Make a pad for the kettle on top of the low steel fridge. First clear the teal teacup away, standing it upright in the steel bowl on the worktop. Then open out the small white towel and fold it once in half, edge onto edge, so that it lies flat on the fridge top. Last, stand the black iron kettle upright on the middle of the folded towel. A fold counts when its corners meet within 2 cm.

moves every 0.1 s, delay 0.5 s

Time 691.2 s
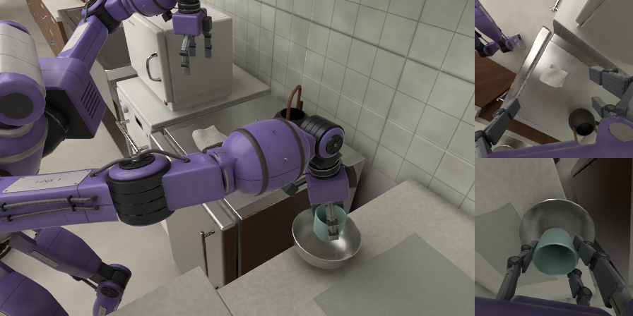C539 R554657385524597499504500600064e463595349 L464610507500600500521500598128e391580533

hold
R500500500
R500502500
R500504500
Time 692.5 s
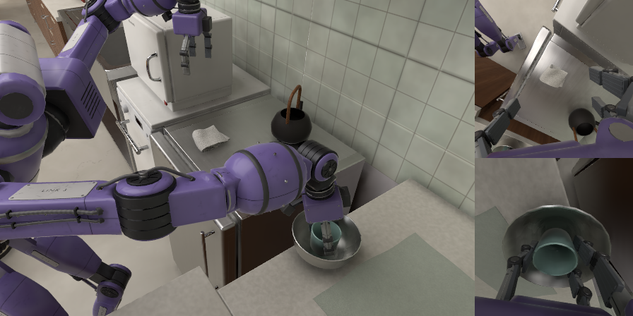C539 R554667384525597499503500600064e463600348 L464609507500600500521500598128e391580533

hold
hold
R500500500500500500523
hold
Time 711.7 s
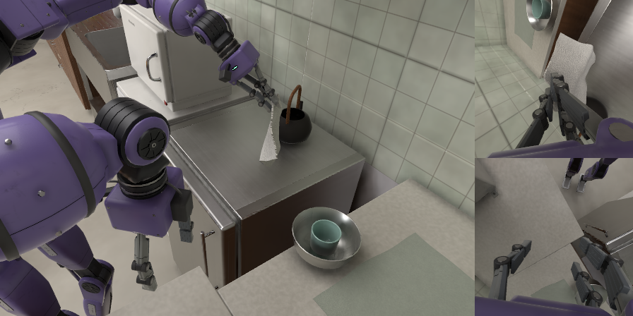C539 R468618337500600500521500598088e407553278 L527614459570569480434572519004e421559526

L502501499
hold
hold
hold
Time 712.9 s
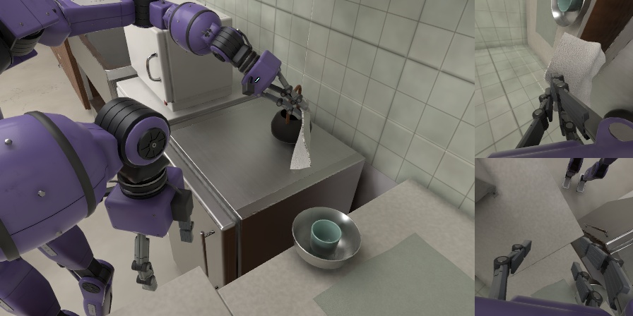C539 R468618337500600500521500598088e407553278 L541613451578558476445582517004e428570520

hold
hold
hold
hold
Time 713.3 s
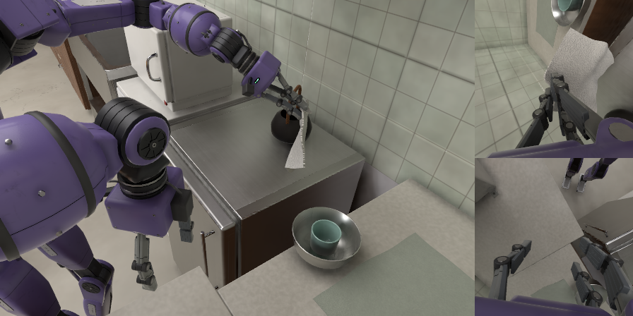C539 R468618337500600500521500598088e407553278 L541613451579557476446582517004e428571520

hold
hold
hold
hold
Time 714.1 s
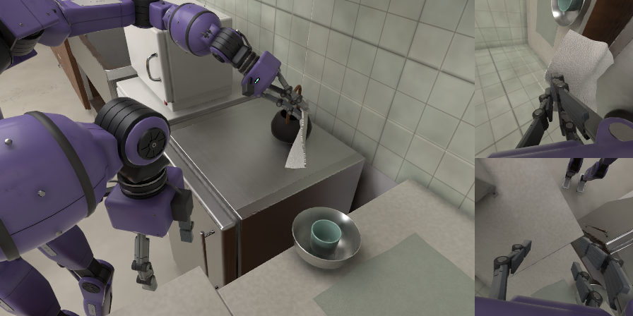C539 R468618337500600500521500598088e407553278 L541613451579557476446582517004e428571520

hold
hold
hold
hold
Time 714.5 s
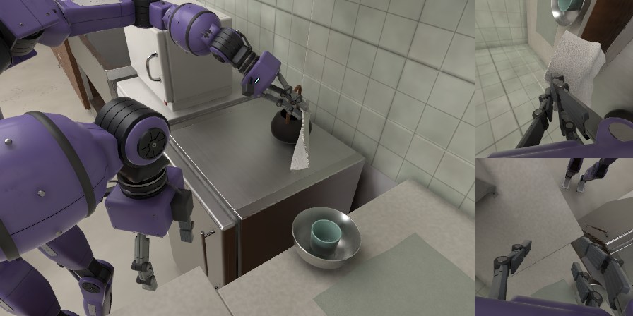C539 R468618337500600500521500598088e407553278 L541613451579557476446582517004e428571520

hold
hold
hold
hold
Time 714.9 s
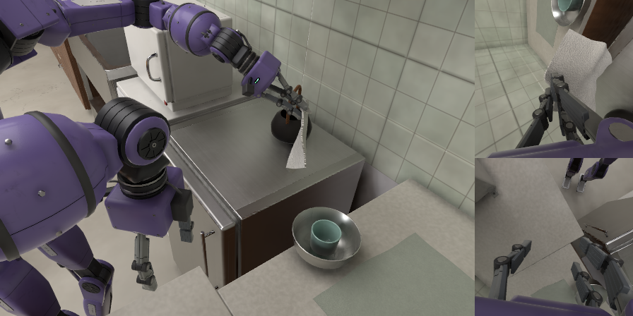C539 R468618337500600500521500598088e407553278 L541613451579557476446582517004e428571520

hold
hold
hold
hold
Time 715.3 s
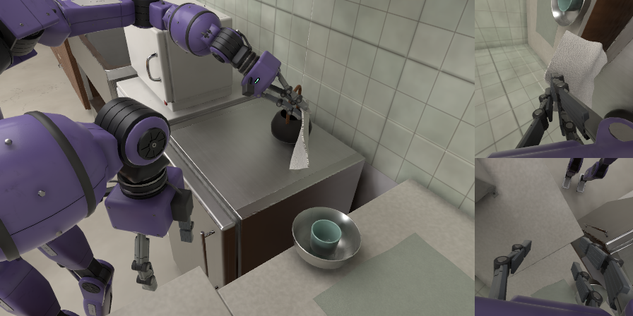C539 R468618337500600500521500598088e407553278 L541613451579557476446582517004e428571520

hold
hold
L495506502e497498503
L489514504500500499500e493501506
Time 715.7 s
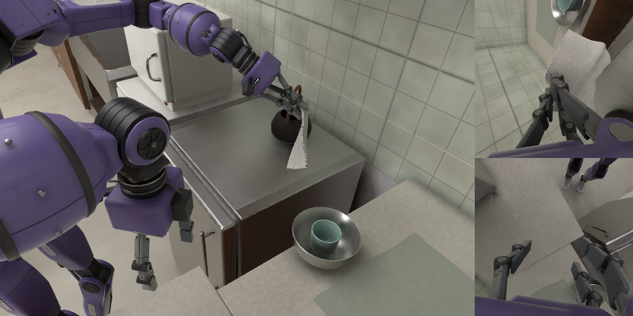C539 R468618337500600500521500598088e407553278 L541613451579557476446582517004e428571520

L482523505499500498500
L477529507499500497500
L474533508499500497500
L473535508499500497500
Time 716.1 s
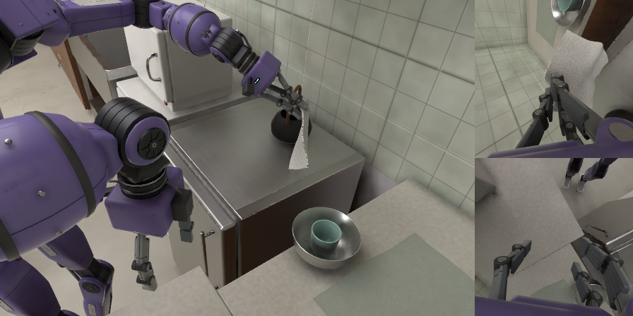C539 R468618337500600500521500598088e407553278 L539616451579557477445582517004e428570520

L473535508499501497500e470535509
L473535508e465547505
L473534509499500498500e463545503
L473532509e463539501
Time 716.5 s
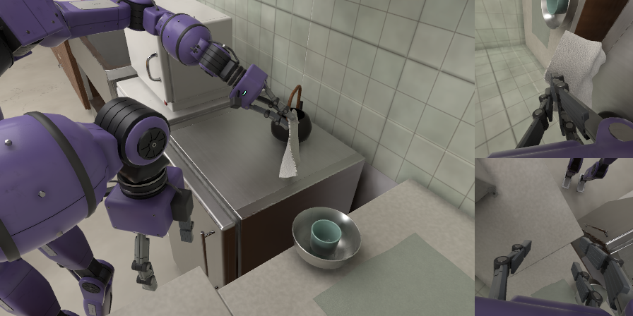C539 R468618337500600500521500598088e407553278 L529629454581554476449584516004e420576525

L473532508e464535499
L473531508500499499500e466528498
L473531508
L473530508
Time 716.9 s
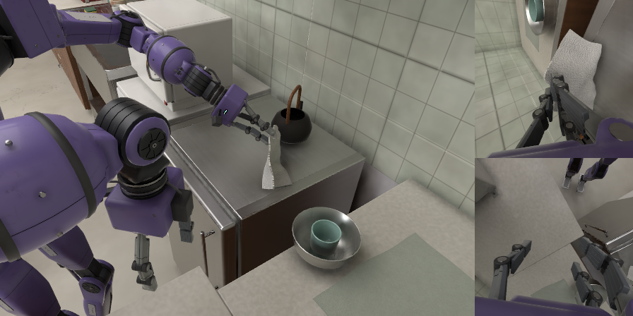C539 R468618337500600500521500598088e407553278 L516644458582551474451586515004e406592528

L473530508
L473528509500500501500
L473525509501500503500
L474521508502500504500e483496505
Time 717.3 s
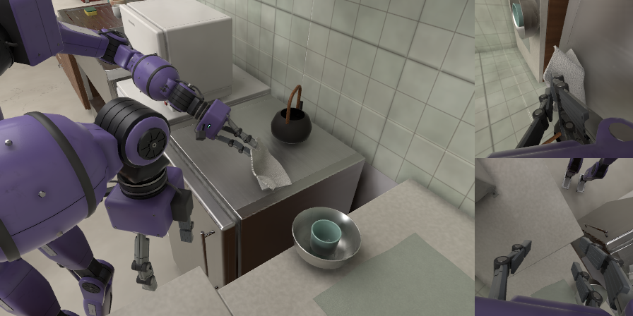C539 R468618337500600500521500598088e407553278 L504657462583550475452587514004e390605527

L478515506502500505500
L483510504501500505500
L491504502
L498502501500500501500
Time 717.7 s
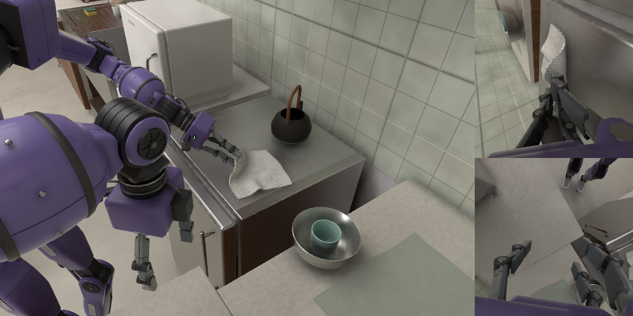C539 R468618337500600500521500598088e407553278 L492669466581553475450585515004e377610527

hold
hold
hold
hold
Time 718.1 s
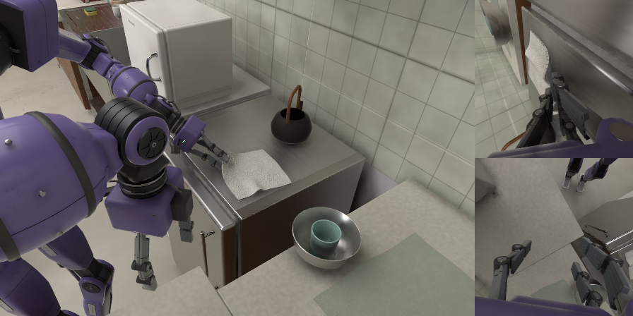C539 R468618337500600500521500598088e407553278 L486673467579557476445582516004e374607529

L500499499
hold
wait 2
L498499505
L496499511
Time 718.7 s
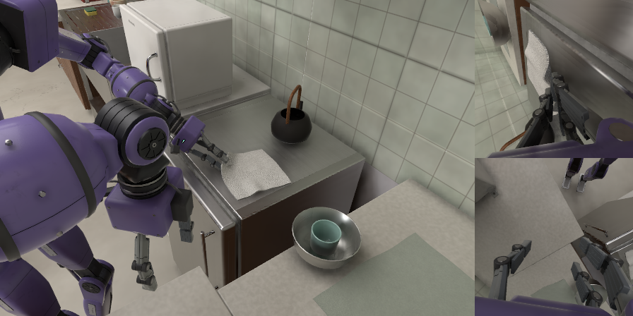C539 R468618337500600500521500598088e407554278 L486673467578557476445582516004e375607529

L494500515
L493501517
L494500514
L496500510
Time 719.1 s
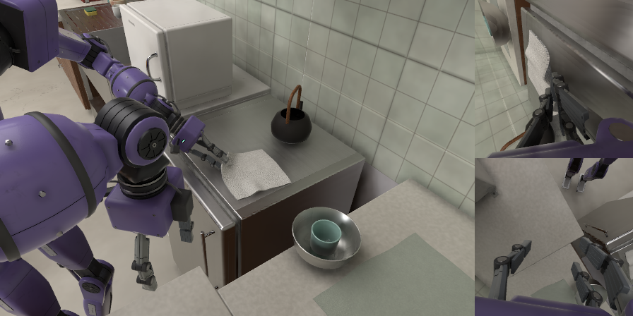C539 R468618337500600500521500598088e407554278 L486673468578557476445582516004e374607529

L498500506
hold
hold
hold
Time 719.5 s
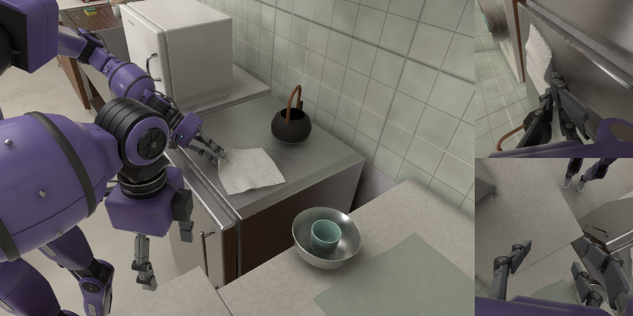C539 R468618337500600500521500598088e407554278 L483673475578557476445582516004e370603531

L500500499500500500526
hold
L500500500
hold
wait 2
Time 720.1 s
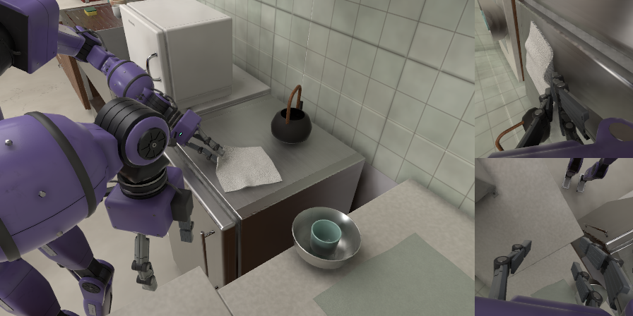C539 R468618337500600500521500598088e407554278 L483673476578557476445582516004e369602532

hold
hold
hold
hold
L496497501
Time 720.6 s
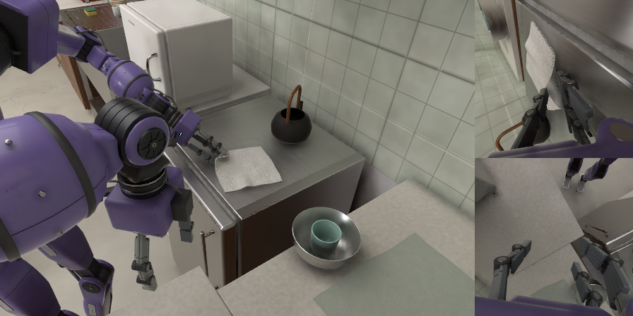C539 R468618337500600500521500598088e407554278 L483673476578557476445582516030e369602532

L490493503
L485489505
L482486506500500501500
L482481506502500505500e495471511
L486475505504500512500
L491471503506500519500
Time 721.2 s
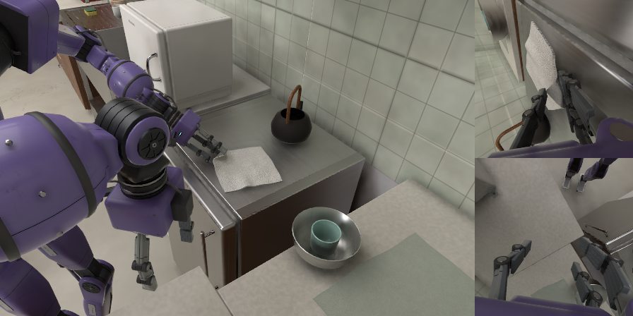C539 R468618337500600500521500598088e407554278 L481672476578557476445582516030e367601532

L496470501507500524500e561412507
L502474499507499525528e559429495
L509481497506496522500e548463491
Re500501500 L515486498504494519500e535499492
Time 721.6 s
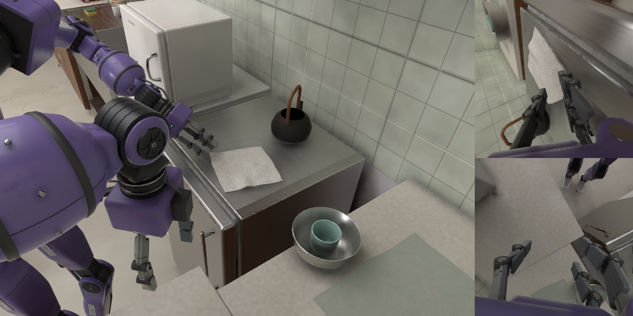C539 R467618337500600500521500598088e407553278 L473662479573565478438576519030e367586538

L524494496502492516500e526540493
L533503492501490513500e529567487
L538512487500488512500e540567477
L544513485500486511500
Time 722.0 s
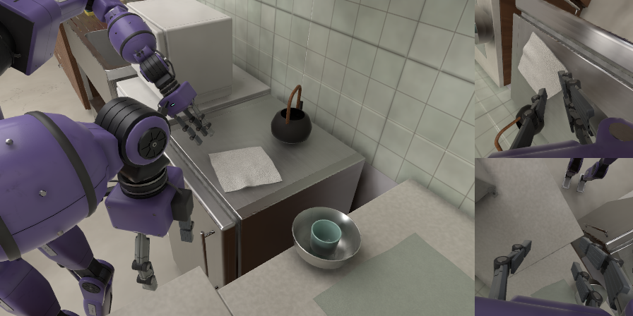C539 R468618337500600500521500598088e407554278 L473652479550586486418552523030e391558538

L547514485500485512500
L548513486500485512500
L548514487500485511500
L548514487500485511500
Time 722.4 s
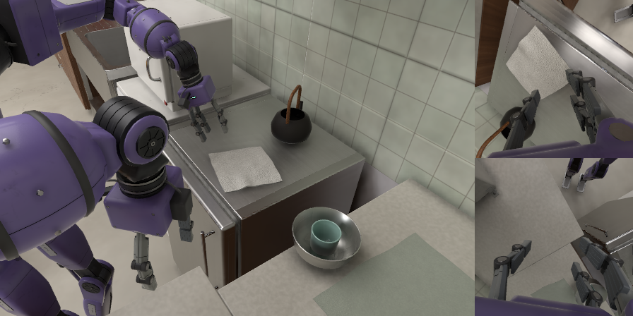C539 R467618337500600500521500598088e407554278 L484651477530595493405530512058e405580532

L545516487501486510500
L537522489501488508500
L525526493501491505500
L513524498501495502500
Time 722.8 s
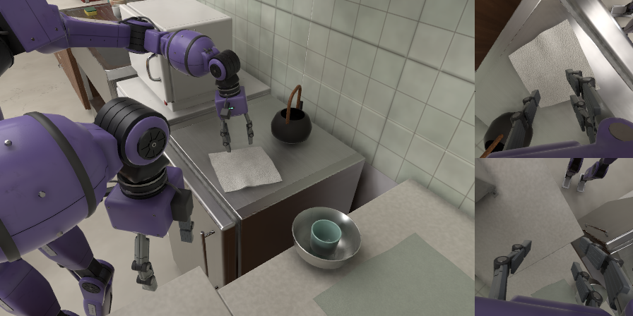C539 R468618337500600500521500598088e407554278 L508658470509600498401509488058e428595512

L504518502
L500510503
hold
hold
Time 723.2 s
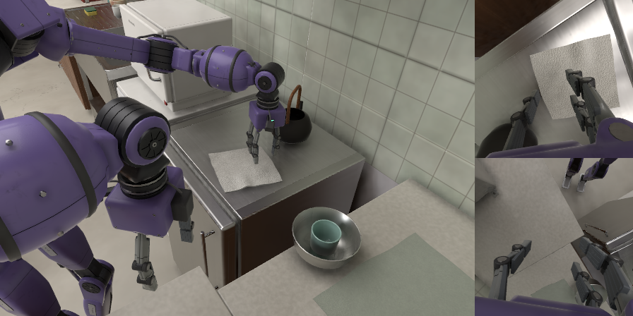C539 R468618336500600500521500598088e407554278 L523666465496600498404495472058e446598489

hold
hold
hold
L500501501
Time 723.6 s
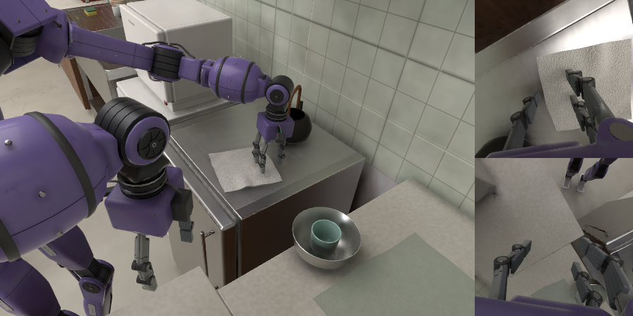C539 R468618337500600500521500598088e407554278 L525672464495600498405495469058e447599486

hold
hold
hold
hold
L500502499
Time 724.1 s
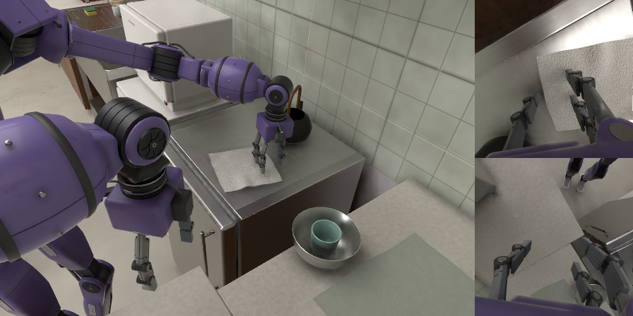C539 R468618337500600500521500598088e407554278 L525672464495600499405495469058e447599486

L499505499
L499505500
L500505501
L501505500
L500505500
L500504500
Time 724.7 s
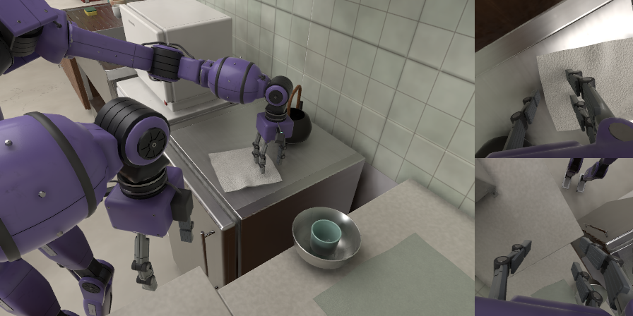C539 R468618337500600500521500598088e407554278 L525673464495600499405495469058e447600486

L500505500
L500506500
L500500500
hold
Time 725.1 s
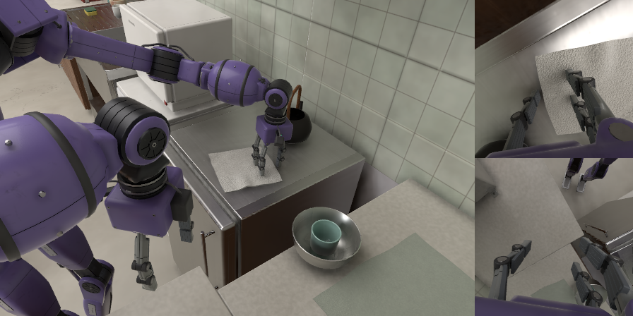C539 R468618337500600500521500598088e407554278 L525675465495600499405495469058e447600485

hold
hold
hold
hold
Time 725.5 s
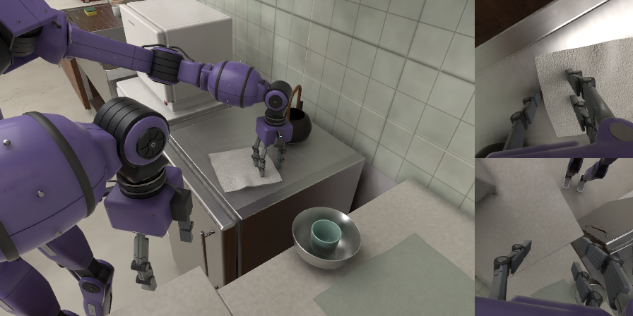C539 R467618337500600500521500598088e407554278 L525676465495600498405495469058e447600485

hold
L500502500
L500503500
L500504500
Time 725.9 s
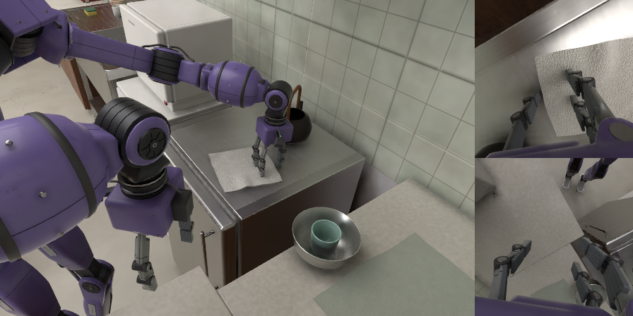C539 R468618337500600500521500598088e407554278 L525675465495600499405495469058e447601485

L500505500500500500492
L499505499
L497504499500500500484
L496504498
L495504498500500500490
L496505499500500500490
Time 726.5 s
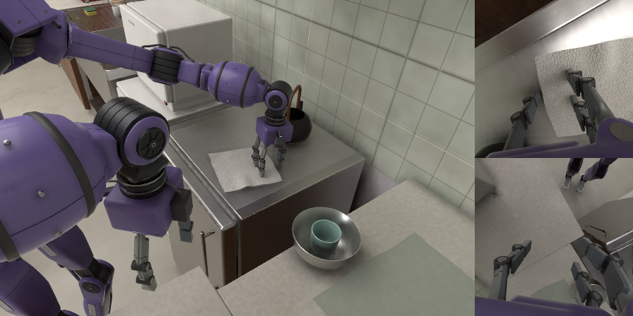C539 R467618337500600500521500598088e407554278 L525676465495600498405495469058e447601485

L496505499500500500490
L496505499500500500490
L495505499
L496505499500499500490
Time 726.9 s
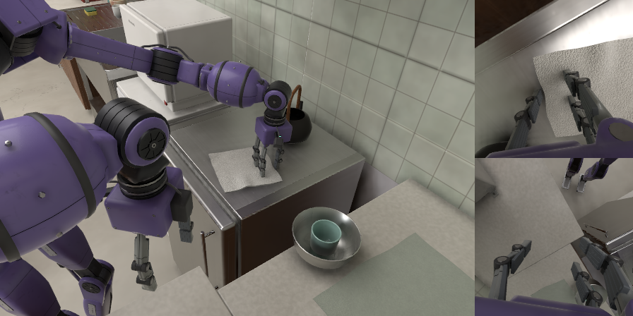C539 R467618337500600500521500598088e407554278 L523675464495600498405495469042e446601486

L495505499500499500490
L495505499500500500490
L495506499500500500490
L496506499500500500490
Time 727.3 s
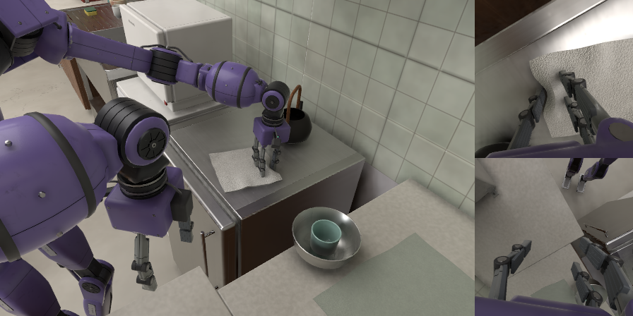C539 R467618337500600500521500598088e407554278 L522675463495600498405494469032e445602487

L495506499500500501490
L496506499500500501490
L497505499
L498505500500500500491
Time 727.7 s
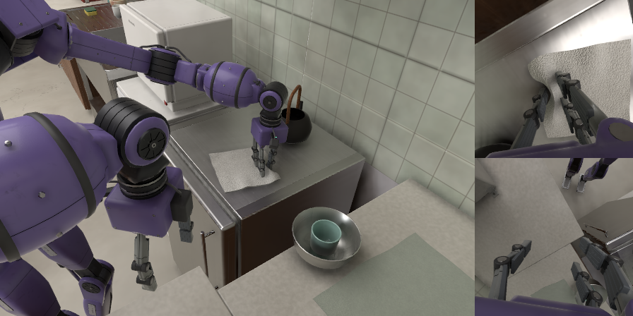C539 R467618337500600500521500598088e407554278 L520676463494600498405494469021e444602488

L499505500500500500494
hold
hold
hold
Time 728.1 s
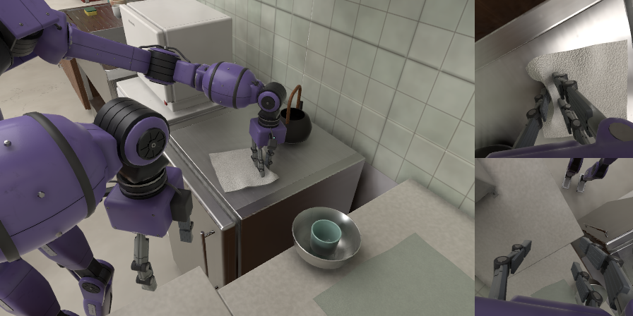C539 R467618337500600500521500598088e407554278 L519676462494600498405493469011e443603489

hold
hold
L497497499501500497500
L492493498502500493500
